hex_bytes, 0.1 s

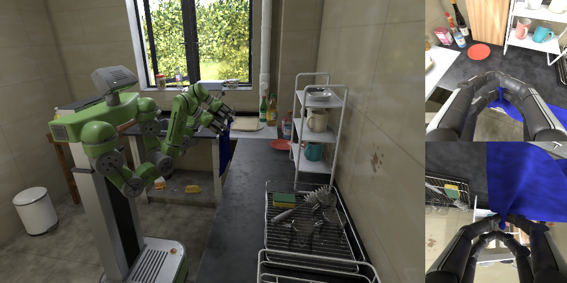R 36 437 1127, 76 64 7, -9 0 100, 1, tips 19 3 144, 18 20 145, -18 4 147, -18 -5 147. L 89 435 1372, 77 64 5, 6 1 -100, 0, tips 19 3 147, 18 -7 149, -18 1 144, -18 18 146. Camera 739, -2 40 92, 100 5 0

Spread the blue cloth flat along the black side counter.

800800800800800800FFF800800800800800800800800800800800800800800800800800800FF4800800800800800800800800800800800800
